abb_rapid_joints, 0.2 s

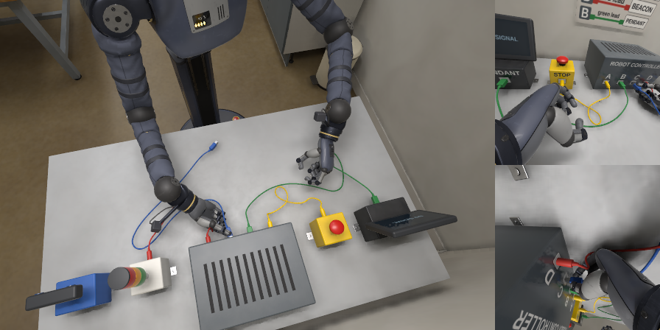R joints 6 12 8 96 43 -60 142, 603 -256 44, 89 46 -1, -2 2 -100, 0, tips 14 36 124, 16 56 125, 6 45 63, -10 43 56, -22 42 51. L joints 43 35 -59 89 67 -35 41, 582 39 76, -12 -69 -72, -98 17 0, 14, tips 17 -27 106, 17 -68 108, 6 -44 74, -10 -40 66, -21 -40 59. Torso joints 781. Base. Camera 710 -274 826, -31 23 -92, 55 84 2
T_ROB_R: MoveAbsJ [5.5,12.2,7.5,95.5,43.5,-59.7,141.5], vmax, fine, tool0;
T_ROB_R: g_MoveTo 0.0;
T_ROB_R: Set_thumb [13.8,36.5,123.9];
T_ROB_R: Set_index [16.2,55.8,125.4];
T_ROB_R: Set_middle [6.4,44.8,62.9];
T_ROB_R: Set_ring [-9.8,42.6,56.5];
T_ROB_R: Set_little [-21.8,41.7,51.3];
T_ROB_L: MoveAbsJ [42.9,35.3,-58.7,88.7,67.0,-34.8,41.4], vmax, fine, tool0;
T_ROB_L: g_MoveTo 14.2;
T_ROB_L: Set_thumb [17.1,-26.6,106.4];
T_ROB_L: Set_index [17.1,-67.8,108.0];
T_ROB_L: Set_middle [5.8,-43.8,73.9];
T_ROB_L: Set_ring [-10.0,-40.4,66.3];
T_ROB_L: Set_little [-21.1,-39.6,59.0];
Set_torso [780.6];
Set_base [0.0,0.0,0.0];

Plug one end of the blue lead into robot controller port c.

T_ROB_R: MoveAbsJ [5.7,12.2,7.5,95.4,43.4,-59.6,141.5], vmax, fine, tool0;
T_ROB_R: g_MoveTo 0.3;
T_ROB_R: Set_thumb [16.6,48.4,119.9];
T_ROB_R: Set_index [18.3,43.6,120.8];
T_ROB_R: Set_middle [6.3,44.8,62.8];
T_ROB_R: Set_ring [-10.0,42.1,57.0];
T_ROB_R: Set_little [-21.5,41.7,51.8];
T_ROB_L: MoveAbsJ [42.9,35.3,-58.7,88.6,67.0,-34.8,41.3], vmax, fine, tool0;
T_ROB_L: g_MoveTo 14.0;
T_ROB_L: Set_thumb [17.1,-26.8,106.4];
T_ROB_L: Set_index [17.2,-67.9,107.7];
T_ROB_L: Set_middle [5.8,-43.5,73.8];
T_ROB_L: Set_ring [-10.0,-40.3,66.6];
T_ROB_L: Set_little [-21.4,-39.6,58.5];
